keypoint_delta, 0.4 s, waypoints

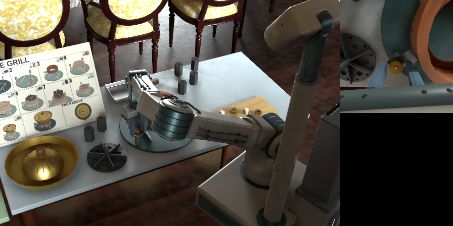R -78 1186 1344, 0 100 1, 84 0 54, 38. Base. Camera 1259, 2 63 77, 100 -3 0

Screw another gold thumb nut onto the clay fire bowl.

R508431504505500494495500508 B500500500
